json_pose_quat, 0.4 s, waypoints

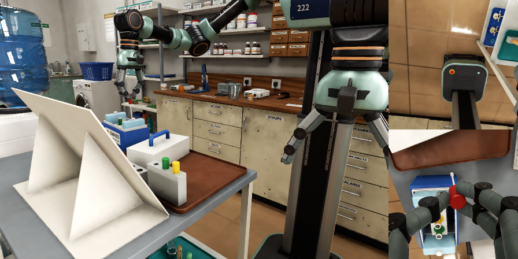R 480 -519 1077, 5 0 -100, 98 -17 5, 4, tips 0 -11 145, 12 11 146, -12 10 146. L 618 130 1038, 0 0 -100, 0 -100 0, 126, tips 0 75 145, 12 -74 147, -12 -74 147. Base. Camera 1034 164 1201, -77 -57 -28, -60 80 0
{"right": {"position": [0.480, -0.519, 1.077], "rotation": [0.017, 0.764, 0.644, 0.018], "gripper": 0.004, "thumb": [0.000, -0.011, 0.145], "index": [0.012, 0.011, 0.146], "middle": [-0.012, 0.010, 0.146]}, "left": {"position": [0.618, 0.130, 1.038], "rotation": [0.001, -1.000, 0.000, 0.001], "gripper": 0.126, "thumb": [0.000, 0.075, 0.145], "index": [0.012, -0.074, 0.147], "middle": [-0.012, -0.074, 0.147]}, "base": [0.000, 0.000, 0.000]}

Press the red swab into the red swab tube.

{"right": {"position": [0.422, -0.607, 1.076], "rotation": [0.016, 0.773, 0.634, 0.018], "gripper": 0.000, "thumb": [0.000, 0.002, 0.139], "index": [0.012, 0.000, 0.142], "middle": [-0.012, 0.000, 0.142]}}
